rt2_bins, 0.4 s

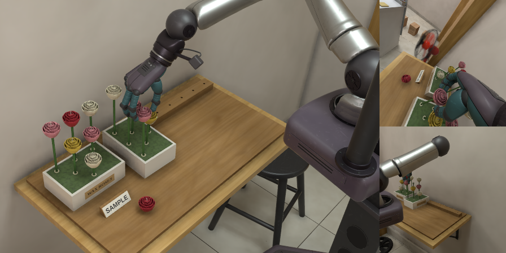R 399 406 1002, 0 0 -100, -1 100 0, 43, tips 15 18 124, 24 76 125, 6 76 125, -10 43 56, -22 42 51. Base. Camera -476 985 1848, 58 -49 -65, -59 -80 7

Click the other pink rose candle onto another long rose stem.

0 128 128 132 128 128 128 134 128 128 128 128 128 128 128 128 128 128 127 133 128 126 133 128 128 128
